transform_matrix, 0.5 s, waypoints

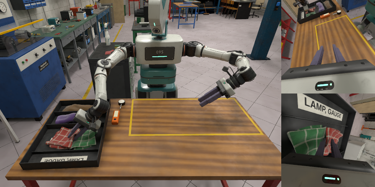R 649 -491 861, 7 -68 -73, 1 -73 69, 23. L 510 208 979, -4 -75 -66, -99 13 -9, 40. Base. Camera 1299 -106 1535, -85 -2 -53, -1 100 -2
right matrix: 0.997 0.014 0.071 0.649 0.059 -0.728 -0.683 -0.491 0.042 0.686 -0.727 0.861; gripper: 0.023
left matrix: -0.153 -0.988 -0.037 0.510 -0.653 0.129 -0.746 0.208 0.741 -0.090 -0.665 0.979; gripper: 0.040
base: 0.000 0.000 0.000

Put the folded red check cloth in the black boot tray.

right matrix: 0.995 -0.005 0.098 0.649 0.052 -0.821 -0.568 -0.478 0.083 0.571 -0.817 0.869; gripper: 0.029
left matrix: -0.153 -0.987 -0.037 0.510 -0.654 0.130 -0.746 0.208 0.741 -0.090 -0.665 0.979
